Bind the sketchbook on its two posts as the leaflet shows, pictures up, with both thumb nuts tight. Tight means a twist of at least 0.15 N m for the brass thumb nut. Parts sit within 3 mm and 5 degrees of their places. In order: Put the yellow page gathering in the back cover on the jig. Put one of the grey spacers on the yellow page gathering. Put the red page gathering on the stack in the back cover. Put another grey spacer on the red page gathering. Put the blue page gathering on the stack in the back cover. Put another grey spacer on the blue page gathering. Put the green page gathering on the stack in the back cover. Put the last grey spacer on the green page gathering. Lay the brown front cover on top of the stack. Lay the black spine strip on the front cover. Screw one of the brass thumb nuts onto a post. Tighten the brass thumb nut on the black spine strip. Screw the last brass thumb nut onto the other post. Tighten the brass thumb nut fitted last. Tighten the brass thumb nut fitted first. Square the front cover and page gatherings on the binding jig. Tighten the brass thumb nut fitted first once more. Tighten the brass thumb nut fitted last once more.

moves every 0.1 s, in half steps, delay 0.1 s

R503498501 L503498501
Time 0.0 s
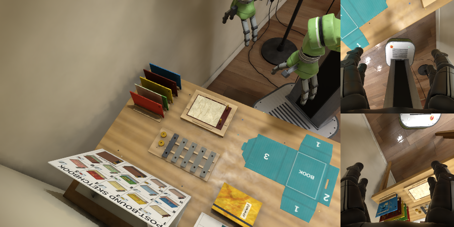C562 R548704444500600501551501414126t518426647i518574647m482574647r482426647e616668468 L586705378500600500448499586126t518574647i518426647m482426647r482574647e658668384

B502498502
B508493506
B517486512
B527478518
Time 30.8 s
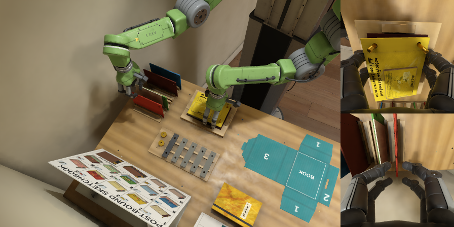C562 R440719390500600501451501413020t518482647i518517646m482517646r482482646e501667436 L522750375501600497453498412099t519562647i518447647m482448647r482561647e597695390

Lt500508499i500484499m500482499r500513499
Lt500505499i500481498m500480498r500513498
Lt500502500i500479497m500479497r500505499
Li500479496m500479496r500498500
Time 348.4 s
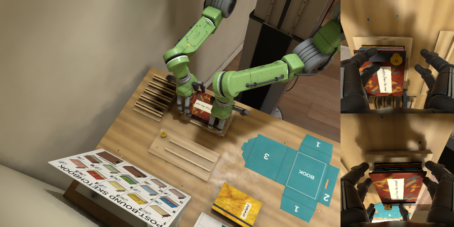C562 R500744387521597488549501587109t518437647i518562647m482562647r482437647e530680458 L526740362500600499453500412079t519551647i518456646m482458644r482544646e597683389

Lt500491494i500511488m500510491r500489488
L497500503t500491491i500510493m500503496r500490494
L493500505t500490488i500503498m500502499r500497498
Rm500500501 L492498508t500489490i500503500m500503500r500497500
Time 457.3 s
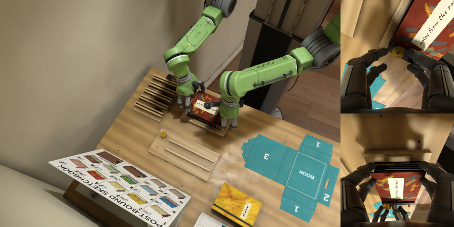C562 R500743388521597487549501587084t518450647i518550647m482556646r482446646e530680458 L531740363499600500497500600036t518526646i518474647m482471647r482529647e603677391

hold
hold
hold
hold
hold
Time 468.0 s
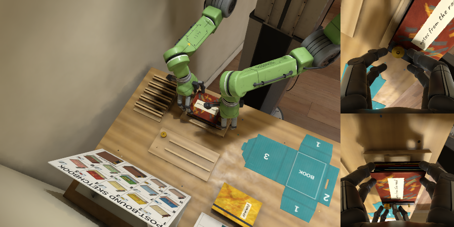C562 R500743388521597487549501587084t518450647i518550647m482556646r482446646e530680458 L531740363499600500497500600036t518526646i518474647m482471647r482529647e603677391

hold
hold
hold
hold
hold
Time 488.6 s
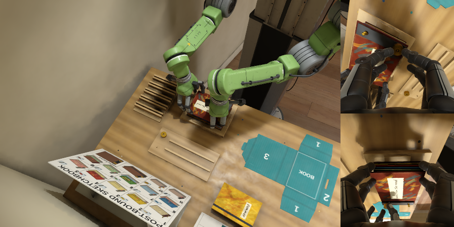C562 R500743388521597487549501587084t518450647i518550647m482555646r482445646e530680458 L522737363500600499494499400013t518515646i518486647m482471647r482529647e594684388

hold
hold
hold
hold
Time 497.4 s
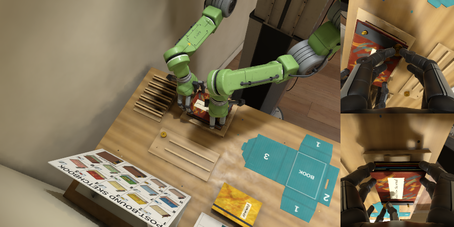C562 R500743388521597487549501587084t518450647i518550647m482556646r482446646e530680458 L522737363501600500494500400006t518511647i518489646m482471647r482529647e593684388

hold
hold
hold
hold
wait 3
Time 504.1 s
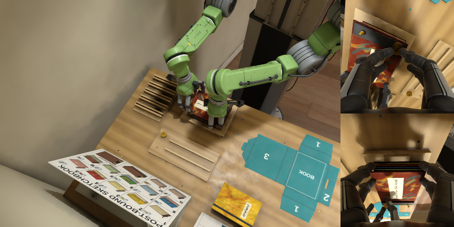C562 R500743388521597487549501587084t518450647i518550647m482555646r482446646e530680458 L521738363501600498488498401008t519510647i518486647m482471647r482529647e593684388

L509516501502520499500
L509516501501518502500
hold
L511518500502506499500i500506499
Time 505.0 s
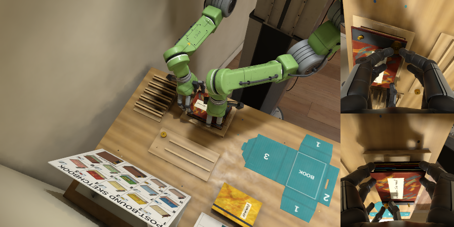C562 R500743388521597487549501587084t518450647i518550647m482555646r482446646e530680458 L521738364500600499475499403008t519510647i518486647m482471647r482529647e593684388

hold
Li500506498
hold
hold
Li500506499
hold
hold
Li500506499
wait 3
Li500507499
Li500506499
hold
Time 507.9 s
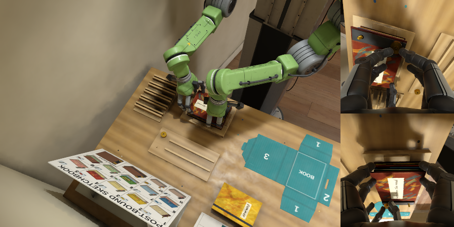C562 R500743388521597487549501587084t518450647i518550647m482556646r482446646e530680458 L521738364500600499475499403009t519510647i518485647m482471647r482529647e593684388

hold
hold
hold
hold
Li500506499
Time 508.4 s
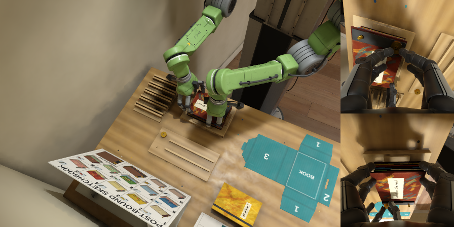C562 R500743388521597487549501587084t518450647i518550647m482556646r482446646e530680458 L521738364500600499475499403009t519510647i518485647m482471647r482529647e593684388

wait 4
Li500507498
hold
hold
hold
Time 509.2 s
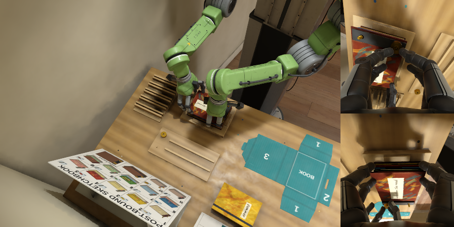C562 R500743388521597487549501587084t518450647i518550647m482556646r482446646e530680458 L521738364500600499475499403009t519510647i518485647m482471647r482529647e593684388

Li500506499
hold
hold
hold
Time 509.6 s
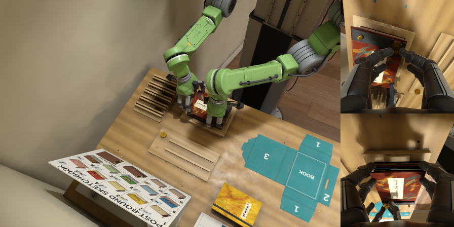C562 R500743388521597487549501587084t518450647i518550647m482556646r482446646e530680458 L521738364500600499475499403009t519510647i518485647m482471647r482529647e593684388

hold
hold
Li500507499
hold
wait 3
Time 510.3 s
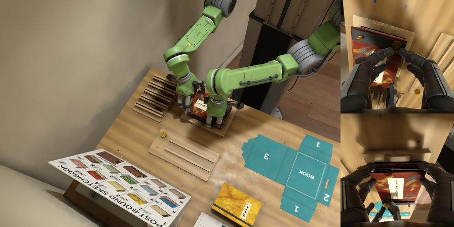C562 R500743388521597487549501587084t518450647i518550647m482556646r482446646e530680458 L521738364500600499475499403008t519510647i518485647m482471647r482529647e593684388

hold
hold
hold
hold
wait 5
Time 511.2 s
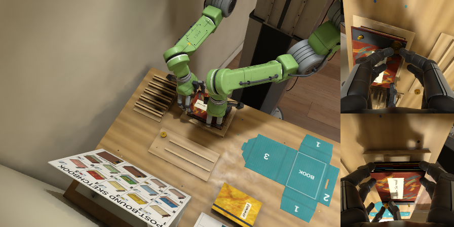C562 R500743388521597487549501587084t518450647i518550647m482556646r482446646e530680458 L521738364500600499475499403008t519510647i518485647m482471647r482529647e593684388

hold
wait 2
Li500506499
hold
hold
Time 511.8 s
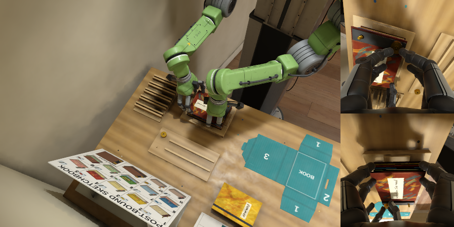C562 R500743388521597487549501587084t518450647i518550647m482555646r482446646e530680458 L521738364500600499475499403008t519510647i518485647m482471647r482529647e593684388

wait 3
Li500507498
hold
hold
Li500506499
hold
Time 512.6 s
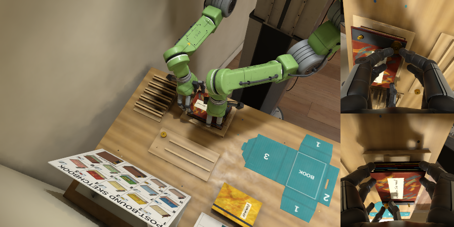C562 R500743388521597487549501587084t518450647i518550647m482556646r482446646e530680458 L521738364500600499475499403008t519510647i518485647m482471647r482529647e593684388

hold
hold
Li500507499
hold
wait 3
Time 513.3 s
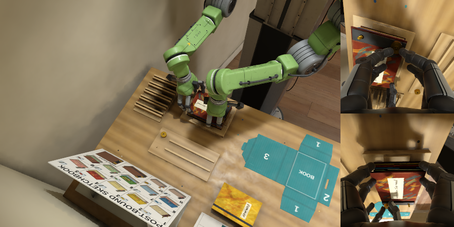C562 R500743388521597487549501587084t518450647i518550647m482555646r482446646e530680458 L521738364500600499475499403008t519510647i518485647m482471647r482529647e593684388

hold
Li500506498
hold
hold
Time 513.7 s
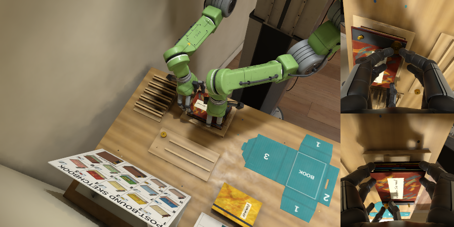C562 R500743388521597487549501587084t518450647i518550647m482555646r482446646e530680458 L521738364500600499475499403008t519510647i518485647m482471647r482529647e593684388

Li500506499
hold
Li500507499
hold
hold
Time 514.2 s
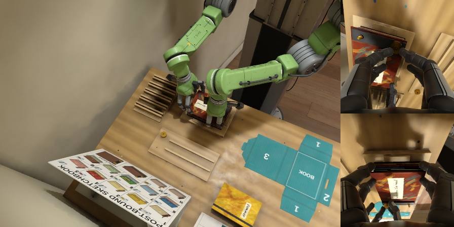C562 R500743388521597487549501587084t518450647i518550647m482556646r482446646e530680458 L521738364500600499475499403009t519510647i518485647m482471647r482529647e593684388

Li500506499
hold
hold
hold
hold
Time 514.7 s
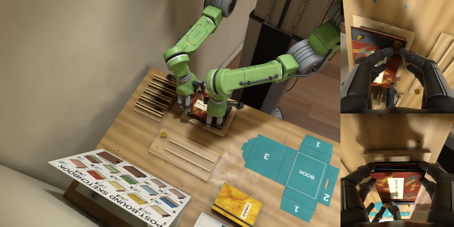C562 R500743388521597487549501587084t518450647i518550647m482555646r482446646e530680458 L521738364500600499475499403009t519510647i518485647m482471647r482529647e593684388

hold
hold
hold
Li500507499
hold
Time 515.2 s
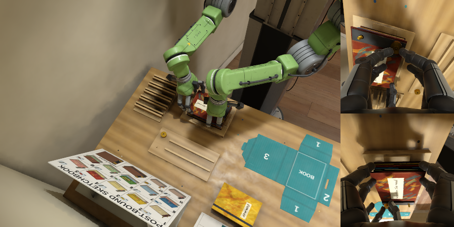C562 R500743388521597487549501587084t518450647i518550647m482555646r482446646e530680458 L521738364500600499475499403009t519510647i518485647m482471647r482529647e593684388

Li500507498
hold
hold
Li500506499
hold
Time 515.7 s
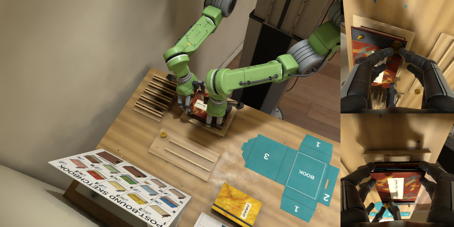C562 R500743388521597487549501587084t518450647i518550647m482556646r482446646e530680458 L521738364500600499475499403008t519510647i518485647m482471647r482529647e593684388

hold
hold
hold
hold
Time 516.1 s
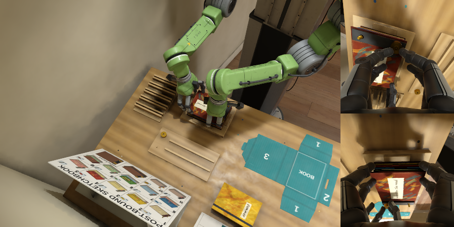C562 R500743388521597487549501587084t518450647i518550647m482556646r482446646e530680458 L521738364500600499475499403009t519510647i518485647m482471647r482529647e593684388

hold
hold
hold
hold
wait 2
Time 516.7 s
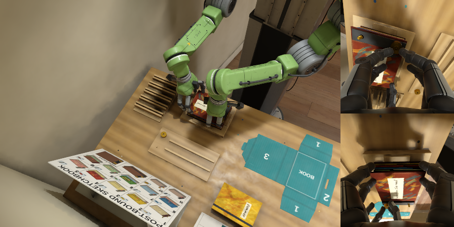C562 R500743388521597487549501587084t518450647i518550647m482555646r482446646e530680458 L521738364500600499475499403009t519510647i518485647m482471647r482529647e593684388

Li500507499
hold
hold
hold
hold
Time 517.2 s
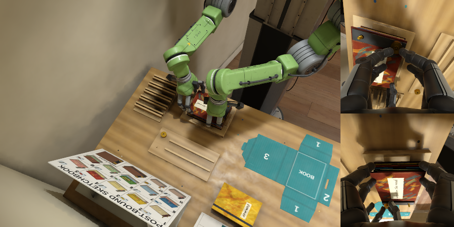C562 R500743388521597487549501587084t518450647i518550647m482555646r482446646e530680458 L521738364500600499475499403008t519510647i518485647m482471647r482529647e593684388

hold
hold
Li500506499
Li500506498
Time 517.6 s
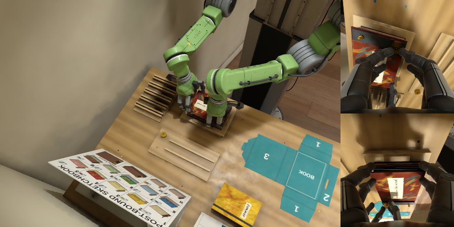C562 R500743388521597487549501587084t518450647i518550647m482555646r482446646e530680458 L521738364500600499475499403008t519510647i518485647m482471647r482529647e593684388

hold
hold
hold
Li500507499
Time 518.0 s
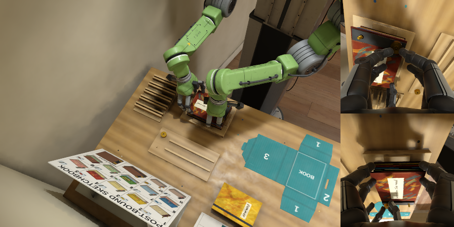C562 R500743388521597487549501587084t518450647i518550647m482555646r482446646e530680458 L521738364500600499475499403009t519510647i518485647m482471647r482529647e593684388

hold
hold
Li500507499
hold
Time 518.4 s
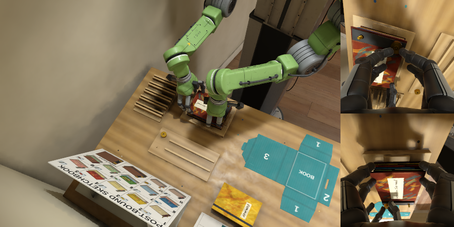C562 R500743388521597487549501587084t518450647i518550647m482555646r482446646e530680458 L521738364500600499475499403009t519510647i518485647m482471647r482529647e593684388

hold
hold
hold
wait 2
Li500506499
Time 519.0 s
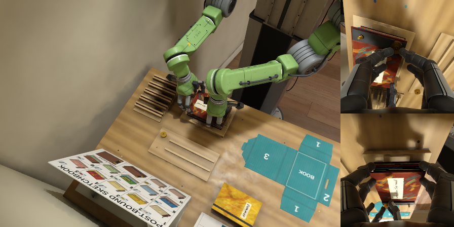C562 R500743388521597487549501587084t518450647i518550647m482555646r482446646e530680458 L521738364500600499475499403008t519510647i518486647m482471647r482529647e593684388

hold
hold
hold
hold
Li500506498
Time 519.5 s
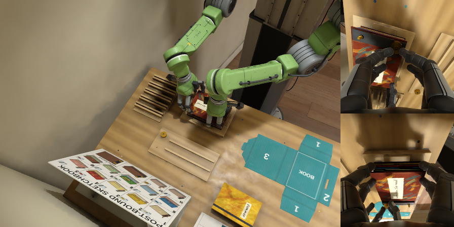C562 R500743388521597487549501587084t518450647i518550647m482555646r482446646e530680458 L521738364500600499475499403009t519510647i518485647m482471647r482529647e593684388

hold
hold
hold
Li500507499
hold
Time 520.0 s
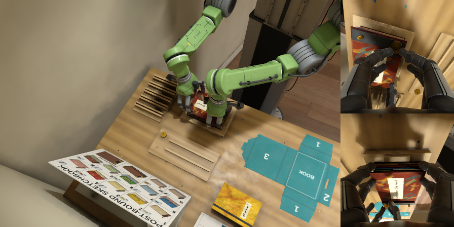C562 R500743388521597487549501587084t518450647i518550647m482556646r482446646e530680458 L521738364500600499475499403009t519510647i518485647m482471647r482529647e593684388

hold
Li500507499
hold
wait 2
Li500506499
